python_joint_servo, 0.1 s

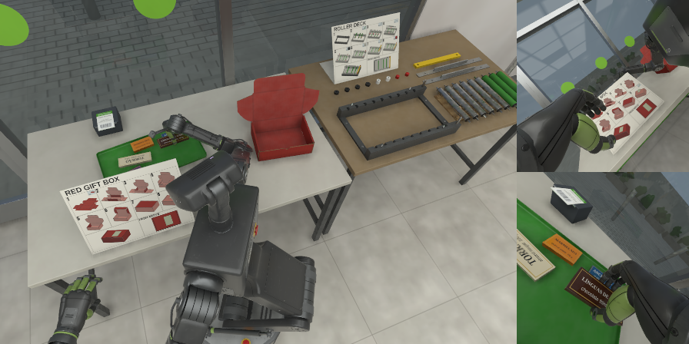R joints 1 48 19 110 22 -93 45, 407 -535 84, 1 -1 -100, 63 -77 2, 49, tips 15 14 124, 21 78 125, 4 78 125, -13 77 122, -27 74 109. L joints 21 52 10 114 126 -82 -43, 357 217 282, 8 -61 -79, -11 78 -62, 51, tips 15 -14 124, 21 -79 125, 4 -80 125, -12 -80 122, -28 -82 109. Torso joints 376. Base. Camera -135 397 1319, 8 -55 -83, -99 -17 2
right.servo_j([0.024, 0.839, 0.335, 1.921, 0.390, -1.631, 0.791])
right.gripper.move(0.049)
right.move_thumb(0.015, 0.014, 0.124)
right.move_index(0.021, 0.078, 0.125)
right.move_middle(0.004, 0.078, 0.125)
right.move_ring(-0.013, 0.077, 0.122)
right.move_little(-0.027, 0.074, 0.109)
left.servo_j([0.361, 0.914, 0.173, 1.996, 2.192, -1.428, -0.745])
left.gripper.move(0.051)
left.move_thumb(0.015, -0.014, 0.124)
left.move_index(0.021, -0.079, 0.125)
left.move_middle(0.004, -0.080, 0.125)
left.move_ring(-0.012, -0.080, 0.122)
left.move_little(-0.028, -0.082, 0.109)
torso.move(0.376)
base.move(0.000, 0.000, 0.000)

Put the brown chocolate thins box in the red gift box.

right.servo_j([0.018, 0.839, 0.341, 1.928, 0.391, -1.634, 0.790])
right.gripper.move(0.034)
right.move_thumb(0.016, 0.033, 0.121)
right.move_index(0.021, 0.069, 0.124)
right.move_middle(0.004, 0.071, 0.124)
right.move_ring(-0.013, 0.075, 0.122)
